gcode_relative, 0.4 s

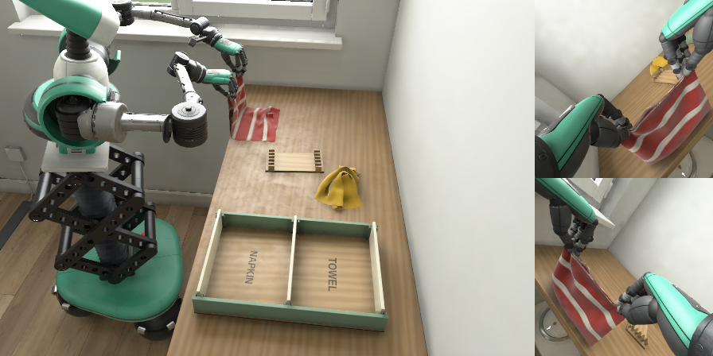R 496 69 176, 34 3 -94, 94 8 34, 0, tips 15 43 124, 22 52 126, 2 49 125, -13 47 122, -28 49 109. L 556 228 175, 27 -20 -94, -76 56 -34, 0, tips 13 -42 124, 22 -49 125, 6 -53 127, -13 -47 121, -28 -49 109. Base. Camera 330 -1283 975, 16 73 -66, 98 -22 0

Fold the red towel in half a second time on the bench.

T1 G91 G1 X28.3 Y-9.3 Z-18.2 A-0.4 B2.3 C0.4 S0.0
T2 G91 G1 X28.6 Y-9.4 Z-17.3 A1.4 B1.9 C-0.1 S0.0
